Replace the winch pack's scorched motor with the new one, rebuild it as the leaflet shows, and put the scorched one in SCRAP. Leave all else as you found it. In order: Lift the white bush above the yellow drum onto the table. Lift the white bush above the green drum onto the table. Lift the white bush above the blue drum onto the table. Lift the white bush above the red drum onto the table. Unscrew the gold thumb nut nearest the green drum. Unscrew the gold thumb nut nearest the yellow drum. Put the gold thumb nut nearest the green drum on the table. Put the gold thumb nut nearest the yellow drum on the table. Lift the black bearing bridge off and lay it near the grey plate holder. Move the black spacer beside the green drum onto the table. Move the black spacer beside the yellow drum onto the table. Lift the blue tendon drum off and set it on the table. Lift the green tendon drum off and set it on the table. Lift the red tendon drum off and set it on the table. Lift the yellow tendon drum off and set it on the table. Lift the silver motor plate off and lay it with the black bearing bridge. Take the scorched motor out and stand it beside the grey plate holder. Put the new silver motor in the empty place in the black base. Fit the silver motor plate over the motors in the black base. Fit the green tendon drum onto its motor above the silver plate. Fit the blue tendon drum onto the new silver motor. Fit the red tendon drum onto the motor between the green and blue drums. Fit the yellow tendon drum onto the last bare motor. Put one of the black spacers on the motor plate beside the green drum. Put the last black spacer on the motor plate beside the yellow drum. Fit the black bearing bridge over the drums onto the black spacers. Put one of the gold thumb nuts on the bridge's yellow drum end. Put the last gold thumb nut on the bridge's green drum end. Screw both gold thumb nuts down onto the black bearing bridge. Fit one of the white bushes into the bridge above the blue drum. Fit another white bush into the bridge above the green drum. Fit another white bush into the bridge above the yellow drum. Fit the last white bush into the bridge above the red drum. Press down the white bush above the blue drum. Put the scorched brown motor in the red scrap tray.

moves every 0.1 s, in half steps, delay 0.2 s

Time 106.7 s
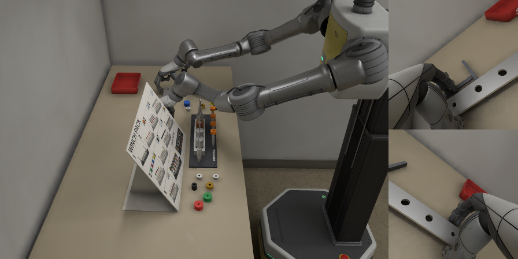C537 R462741663500600500400500502052t513517634i526585636m507585635r489543571e575687680 L461741592500600500600500498052t513483634i526415636m507415635r489457571e542671522

R505470495i499498500m500499500 L503444497
R507466488t501507499i499495499m500497499 L504424499
R517462466500502500500t500501500m500499500 L502406499e478452488
R528462444t500503500m500498500 L501396498
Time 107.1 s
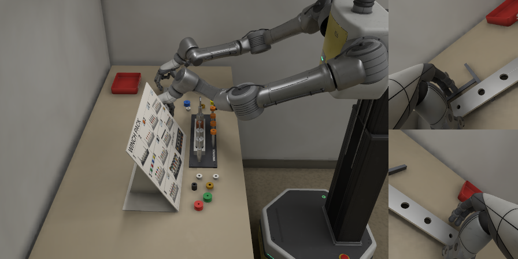C537 R462737662500600500400500502049t513518634i525583636m507583635r489543571e575686681 L461734591500600500600500498052t513483634i526415636m507415635r489457571e540669520

R531464435500502500500t500509498i500494499m500495499r500500498 L504390493
R531464433500504500500t500501500i501500500m499500500r500500501 L509392489
R531462433m500499500r500500501 L512394484499502498500e485446475
R531462433501502498500m500501501e488500487 L516396475e485444469
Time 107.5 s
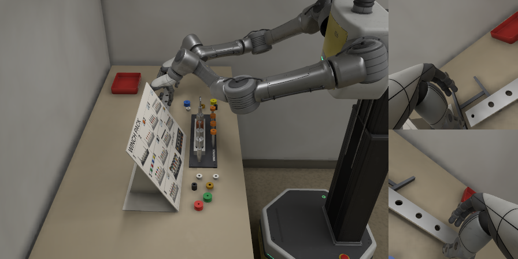C537 R467729652499600500400499503041t514523634i525579635m507581635r489543571e576688681 L461713591499600500600501498052t513483634i526415636m507415635r489457571e536659514

R531464433501502498500 L520396467499504498500e489450462
R530462431500502500500 L526406459499504498500e493456454
R530462431500504500500 L537440442499506498500e500474434
R531464433 L545478425499508498500
